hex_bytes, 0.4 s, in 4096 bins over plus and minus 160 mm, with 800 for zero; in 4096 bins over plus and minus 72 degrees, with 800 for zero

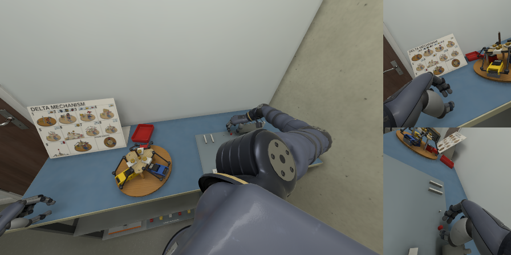R 270 617 569, -8 100 2, -96 -8 28, 20, tips 15 30 124, 24 64 125, 6 65 126, -10 40 66, -21 39 60. L -544 560 119, 27 88 38, 19 34 -92, 16, tips 15 -31 124, 24 -62 125, 6 -63 125, -10 -40 66, -21 -39 59. Base. Head -55 46. Camera 661, 0 72 70, 100 0 0

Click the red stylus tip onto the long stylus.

7F87EF8FE800800800CB3800800800800800800800800800800800800800800800800800800800800800D35800800800800800800800800800800800800800800800800800800800800
